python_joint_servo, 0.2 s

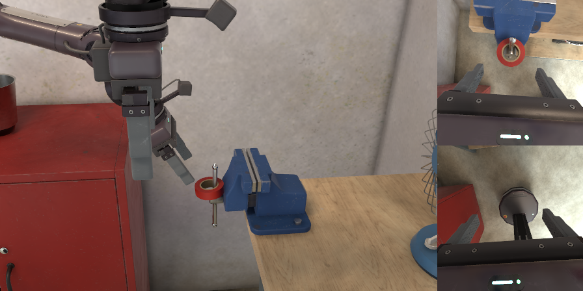R joints 136 -4 -106 78 -82 48 169, 437 77 363, 0 0 -100, 0 -100 0, 110. L joints 32 91 -42 113 -51 -14 -73, 495 420 128, 50 0 -86, -1 -100 0, 90. Torso joints 804. Camera 469 -382 596, 10 88 -47, 99 -11 1
right.servo_j([2.366, -0.069, -1.847, 1.365, -1.438, 0.841, 2.949])
right.gripper.move(0.110)
left.servo_j([0.560, 1.589, -0.737, 1.976, -0.896, -0.242, -1.265])
left.gripper.move(0.090)
torso.move(0.804)

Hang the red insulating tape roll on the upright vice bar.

right.servo_j([2.365, -0.073, -1.850, 1.359, -1.438, 0.842, 2.945])
left.servo_j([0.568, 1.713, -0.738, 2.067, -0.878, -0.178, -1.204])
